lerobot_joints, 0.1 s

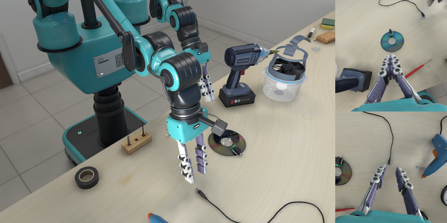R joints 3 60 119 0 75 0, 790 -223 847, 26 -2 -97, -6 -100 0, 30. L joints -16 37 154 -4 51 7, 629 19 865, 61 -12 -78, -19 -98 0, 0. Torso joints 130. Camera 1045 -560 1378, -56 53 -64, 69 72 0
{"right_j1.pos": 3.3, "right_j2.pos": 59.5, "right_j3.pos": 119.0, "right_j4.pos": -0.2, "right_j5.pos": 74.7, "right_j6.pos": 0.2, "right_grip.pos": 26, "left_j1.pos": -16.2, "left_j2.pos": 36.9, "left_j3.pos": 153.7, "left_j4.pos": -4.0, "left_j5.pos": 51.3, "left_j6.pos": 6.6, "left_grip.pos": 0, "t1.pos": 130.0}

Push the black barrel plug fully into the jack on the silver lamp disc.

{"right_j1.pos": 2.6, "right_j2.pos": 64.0, "right_j3.pos": 122.3, "right_j4.pos": -0.7, "right_j5.pos": 72.3, "right_j6.pos": 1.4, "right_grip.pos": 26, "left_j1.pos": -16.2, "left_j2.pos": 40.6, "left_j3.pos": 156.0, "left_j4.pos": -3.5, "left_j5.pos": 48.4, "left_j6.pos": 5.5, "left_grip.pos": 0, "t1.pos": 130.0}
